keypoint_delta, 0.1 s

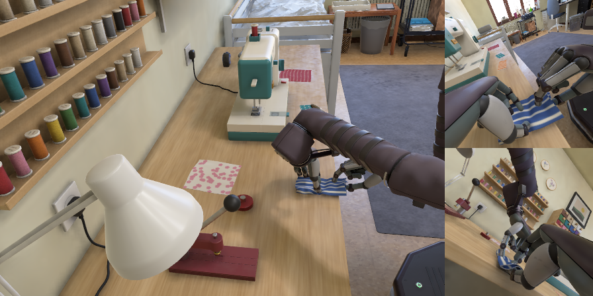R 274 648 772, -76 60 24, -58 -80 18, 3, tips 15 28 139, 16 57 140, 7 35 79, -9 32 70, -22 32 63. L 219 658 785, 28 96 -3, -19 2 -98, 11, tips 15 -22 140, 15 -61 141, 7 -35 80, -9 -32 70, -22 -32 63. Camera 674, -5 55 84, 100 8 0

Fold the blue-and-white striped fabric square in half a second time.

R502503500497497500502504498t500504501i500497500m500500500r500500500l500500500 L500503499499499497501499506t497500500i500500500m500500500r500500500l500500500
